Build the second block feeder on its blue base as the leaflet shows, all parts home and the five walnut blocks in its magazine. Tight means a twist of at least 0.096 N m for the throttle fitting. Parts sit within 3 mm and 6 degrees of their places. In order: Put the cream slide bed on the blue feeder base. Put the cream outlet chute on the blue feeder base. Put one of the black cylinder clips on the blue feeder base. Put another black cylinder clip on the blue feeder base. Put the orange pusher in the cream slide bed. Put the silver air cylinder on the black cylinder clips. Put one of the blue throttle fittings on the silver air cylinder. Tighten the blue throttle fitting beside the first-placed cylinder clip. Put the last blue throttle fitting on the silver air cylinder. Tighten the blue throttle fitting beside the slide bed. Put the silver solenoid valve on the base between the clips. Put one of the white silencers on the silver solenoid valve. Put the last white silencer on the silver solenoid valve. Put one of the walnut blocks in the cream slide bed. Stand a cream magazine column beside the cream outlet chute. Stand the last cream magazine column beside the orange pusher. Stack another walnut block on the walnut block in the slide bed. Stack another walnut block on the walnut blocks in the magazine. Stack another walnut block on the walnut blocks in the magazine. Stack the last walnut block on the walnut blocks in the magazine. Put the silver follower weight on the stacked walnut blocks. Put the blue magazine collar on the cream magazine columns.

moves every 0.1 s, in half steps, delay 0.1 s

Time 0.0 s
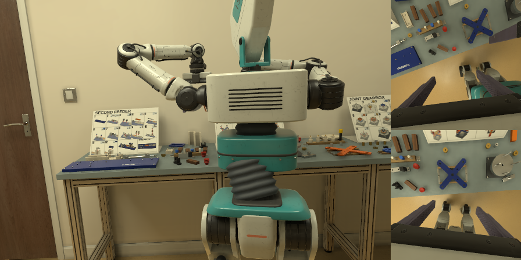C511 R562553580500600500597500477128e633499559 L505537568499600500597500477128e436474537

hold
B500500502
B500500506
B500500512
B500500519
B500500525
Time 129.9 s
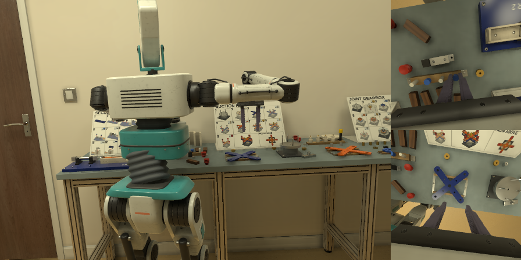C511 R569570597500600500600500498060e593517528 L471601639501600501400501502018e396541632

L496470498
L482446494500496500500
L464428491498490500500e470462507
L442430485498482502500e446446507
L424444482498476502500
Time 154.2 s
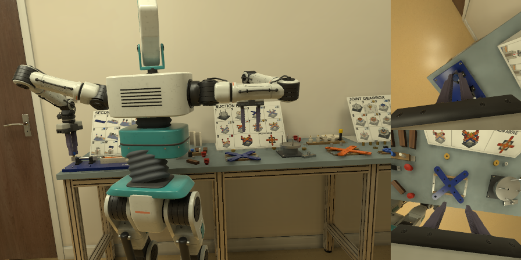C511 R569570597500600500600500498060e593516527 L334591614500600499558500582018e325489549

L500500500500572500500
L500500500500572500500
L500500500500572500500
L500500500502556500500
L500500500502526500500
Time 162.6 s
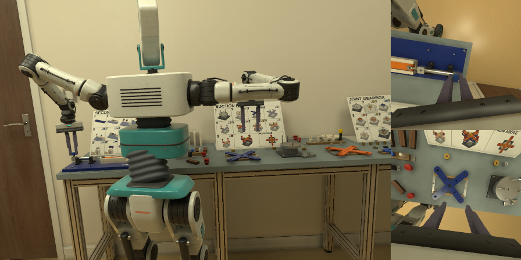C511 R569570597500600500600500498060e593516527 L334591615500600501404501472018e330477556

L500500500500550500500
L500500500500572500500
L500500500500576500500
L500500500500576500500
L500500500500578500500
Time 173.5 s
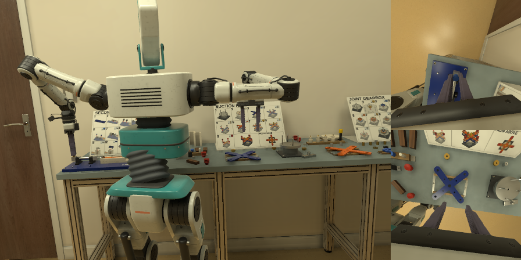C511 R569570597500600500600500498060e593516527 L334591615501600500482500598018e329480554

L500500500500578500500
L500500500500578500500
L500500500500578500500
L500500500500578500500
L500500500500578500500
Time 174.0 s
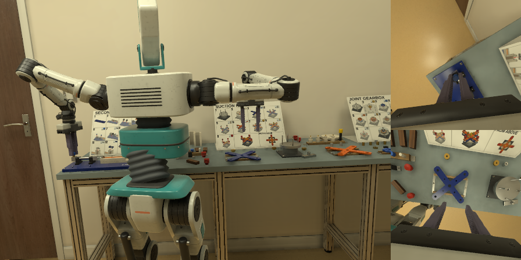C511 R569570597500600500600500498060e593516527 L334591614501600499554500584018e328482553

L500500500500578500500
L500500500500576500500
L500500500500576500500
L500500500502560500500
L500500500502528500500
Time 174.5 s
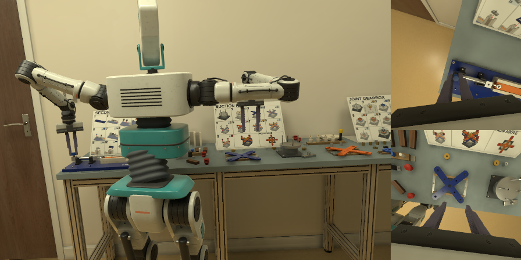C511 R569570597500600500600500498060e593516527 L334591614500600499595500531018e327484552

L500500500500506500500
hold
L500500500500500500500
L500500500500500500514
L500500500500500500511
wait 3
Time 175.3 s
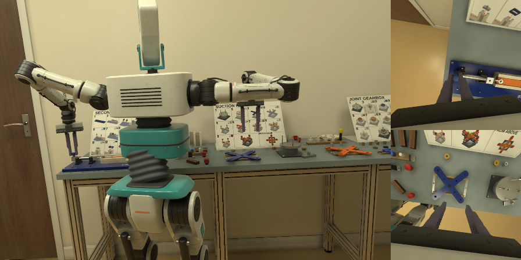C511 R569570597500600500600500498060e593516527 L334591614500600499596500528028e327484552

hold
hold
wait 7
L500500500500486500500
L500500500500462500500
L500500500500444500500
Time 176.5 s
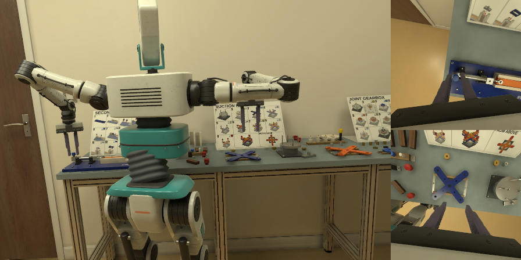C511 R569570597500600500600500498060e593516527 L334592614500600500593500536029e327484552

L500500500500440500500
L500500500500440500500
L500500500500440500500
L500500500500440500500
L500500500500440498500
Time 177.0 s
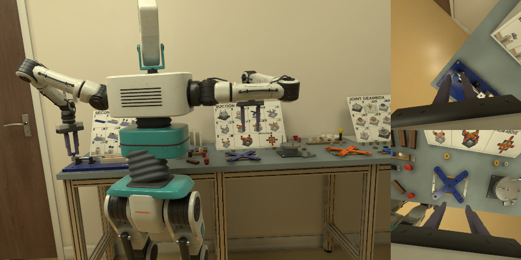C511 R569570597500600500600500498060e593516527 L334592614500600499559500581029e328481553

L500500500500440498500
L500500502500440500500
L500500502500440500500
L502500500500440500500
L500500500500440500500
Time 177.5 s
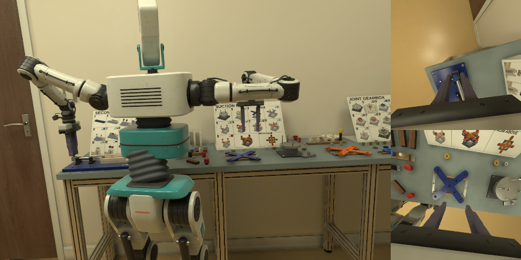C511 R569570597500600500600500498060e593516527 L334592615501600500505500600029e329479555

L500500500500440500500
L500500500500440500500
L500500498500440500500
L500500500500440500500
L500500500500440500500
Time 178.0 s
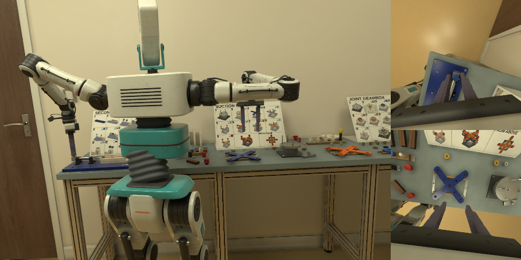C511 R569570597500600500600500498060e593516527 L334592615501600500449500586029e331476557

L500500500500440500500
L500500500502440500500
L500500500500440500500
L500498500500440500500
L500500500500440500500
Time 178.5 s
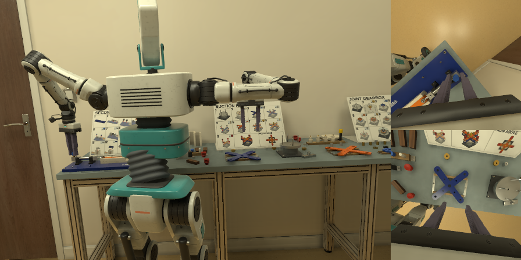C511 R569570597500600500600500498060e593516527 L334592615501600501410500544029e333473560

L500500500500440500500
L500500500500440500500
L500500500500440500500
L500500500500440500500
L500500500500454500500
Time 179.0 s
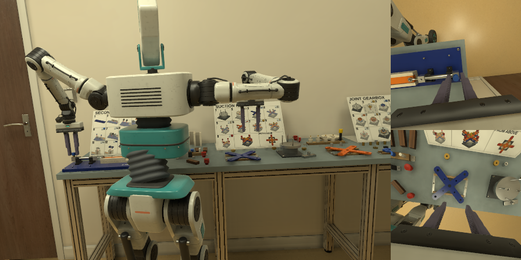C511 R569570597500600500600500498060e593516527 L334592615500600501401500487029e335469564

L500500500502478500500
hold
hold
hold
hold
hold
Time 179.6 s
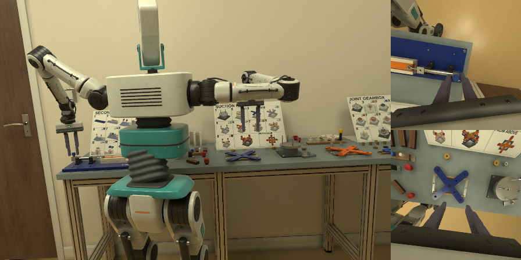C511 R569570597500600500600500498060e593516527 L334592615500600502404501472029e336469564

hold
L500500500500500500495
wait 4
L500500500500500500495
hold
L500500500500500500495
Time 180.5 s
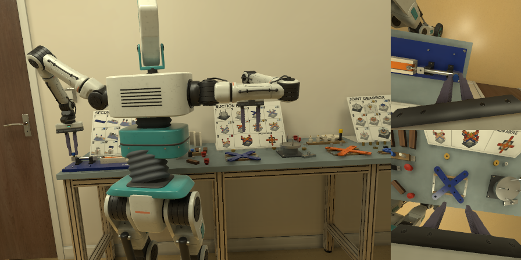C511 R569570597500600500600500498060e593516527 L334592615500600502404501472019e336469564

hold
L500500500500500500495
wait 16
L500500500500518500500
L500500500500550500500
L500500500500572500500
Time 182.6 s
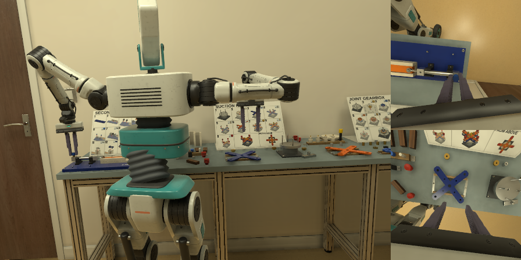C511 R569570597500600500600500498060e593516527 L334592615500600502401500489018e335470563

L500500500500578500500
L500500500500576500500
L500500500500576500500
L500500500500578500500
L500500500500578502500
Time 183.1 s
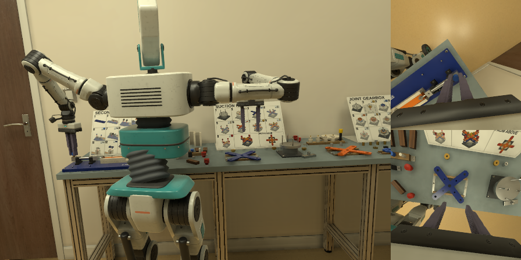C511 R569570597500600500600500498060e593516527 L334592615501600501420500560018e332474558

L500500500500578502500
L500500500500578500500
L500500500500578500500
L500500500500578500500
L500500500500578500500
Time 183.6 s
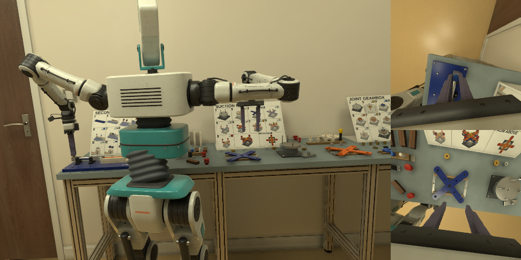C511 R569570597500600500600500498060e593516527 L334592615501600500482500598018e330478556

L500500500500578502500
L500500500500578500500
L500500500500578500500
L500500500500576500500
L500500500500576500500
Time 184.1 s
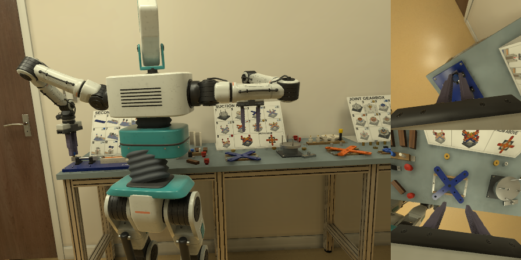C511 R569570597500600500600500498060e593516527 L334592614501600499554500584018e328481554

L500500500500578500500
L500500500500578500500
L500500500500578500500
L500500500500560500500
L500500500502528500500
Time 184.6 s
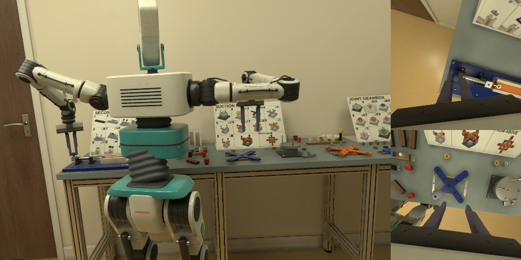C511 R569570597500600500600500498060e593516527 L334592614500600499595500531018e327483553

hold
L500500500500500500500
hold
hold
L500500500500500500515
L500500500500500500511
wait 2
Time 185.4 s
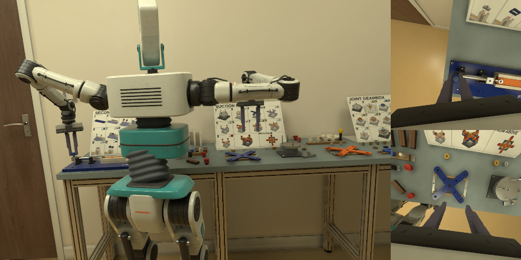C511 R569570597500600500600500498060e593516527 L334592614500600499596500528018e327483552

hold
hold
hold
hold
hold
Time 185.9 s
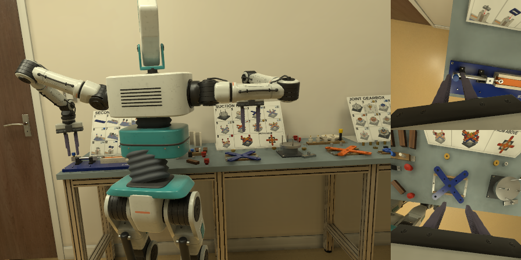C511 R569570597500600500600500498060e593516527 L334592614500600499596500528029e327483552

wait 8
L500500500500486500500
L500500500500462500500
L500500500500446500500
L500500500500440500500
L500500500500438500500
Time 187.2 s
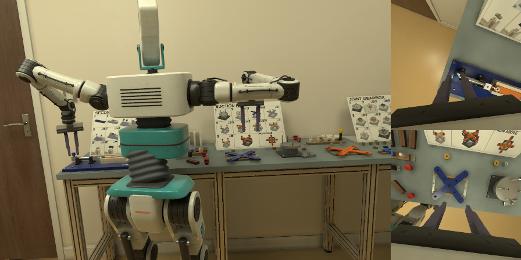C511 R569570597500600500600500498060e593516527 L334592614500600499583500556029e328482553

L500500500500440500500
L500500500500440500500
L502500500500440498500
L500500498500440498500
L498500500500440500500
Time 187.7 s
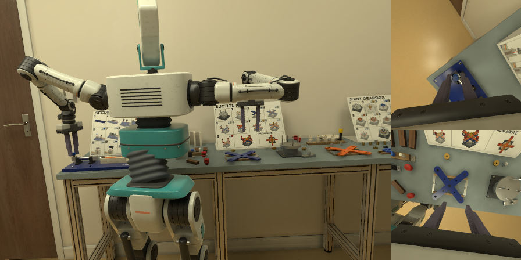C511 R569570597500600500600500498060e593516527 L334592614501600500539500592029e329479555

L500500500500440500500
L502500500500440500500
L500500500500440500500
L500500500500440500500
L500500500500440500500
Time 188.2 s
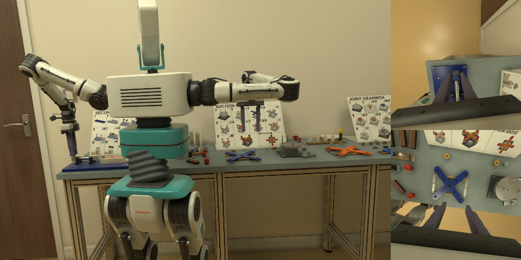C511 R569570597500600500600500498060e593516527 L334592615501600500481500598029e331476557

L500500500500440500500
L500500500500440500500
L500500500500440500500
L500500500500440500500
L500500502500440500500
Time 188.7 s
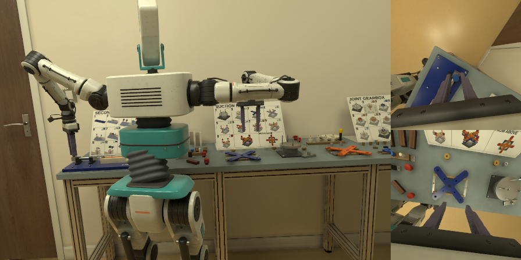C511 R569570597500600500600500498060e593516527 L334592615501600501430500572029e332473560

L500500500500440500500
L500500500502440500500
L500500500502440500500
L500500500500440500500
L500500500500440500500
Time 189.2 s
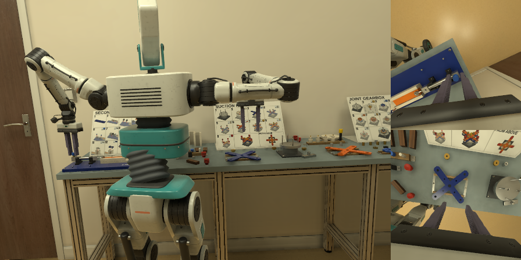C511 R569570597500600500600500498060e593516527 L334592615500600502402500522029e335470563

L498500500500440500500
L500498500500440500500
L500498500500454500500
hold
L500502500500496500500
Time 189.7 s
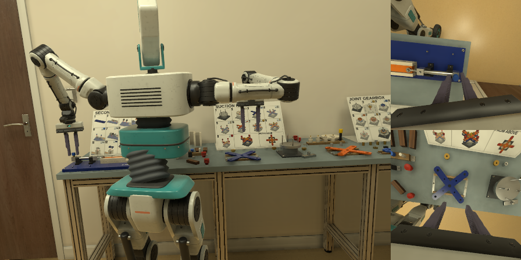C511 R569570597500600500600500498060e593516527 L334591615500600501404500473029e337467566

hold
L500500500
hold
hold
hold
L500500500500500500495
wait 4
